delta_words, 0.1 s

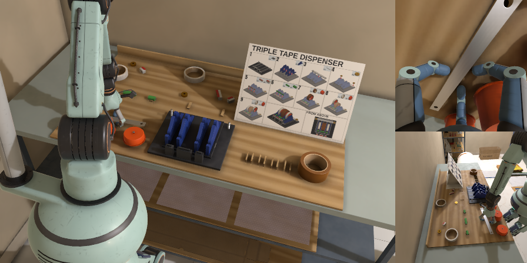R -296 1026 1116, 0 100 0, -21 0 -98, 46, tips 0 -31 133, 27 16 133, -26 16 132. Base. Camera 1035, 2 69 72, 100 -3 0

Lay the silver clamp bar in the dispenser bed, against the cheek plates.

R down 2 open 1t500499500i500500500m499500501 B500500500
